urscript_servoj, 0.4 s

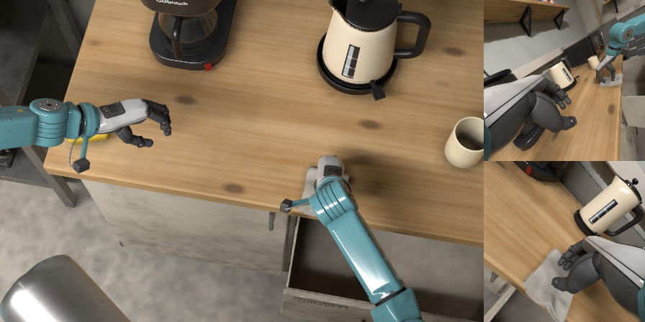R joints 54 56 -51 106 45 -69 43, 545 -305 917, -1 0 -100, 100 1 -1, 26, tips 15 26 124, 24 67 125, 6 67 125. L joints 132 28 -141 102 54 8 78, 539 36 1063, 4 -43 -90, -67 66 -35, 26, tips 15 -26 124, 24 -67 126, 7 -67 125. Torso joints 307. Camera -5 -269 2344, 37 9 -92, 19 -98 -2
servoj([0.9363, 0.9821, -0.8871, 1.8429, 0.7773, -1.1992, 0.7421]) # right
rq_move(186) # right
set_thumb([0.015, 0.026, 0.124]) # right
set_index([0.024, 0.067, 0.125]) # right
set_middle([0.006, 0.067, 0.125]) # right
servoj([2.3036, 0.4923, -2.4584, 1.7866, 0.9413, 0.1336, 1.3553]) # left
rq_move(186) # left
set_thumb([0.015, -0.026, 0.124]) # left
set_index([0.024, -0.067, 0.126]) # left
set_middle([0.007, -0.067, 0.125]) # left
set_torso([0.307])

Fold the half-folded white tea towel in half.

servoj([0.9022, 1.0521, -0.8642, 1.9649, 0.7627, -1.2107, 0.8028]) # right
rq_move(185) # right
set_thumb([0.015, 0.025, 0.124]) # right
set_index([0.025, 0.068, 0.125]) # right
set_middle([0.007, 0.067, 0.125]) # right
servoj([2.3042, 0.4929, -2.4580, 1.7877, 0.9413, 0.1325, 1.3550]) # left
set_thumb([0.015, -0.026, 0.125]) # left
set_index([0.024, -0.068, 0.125]) # left
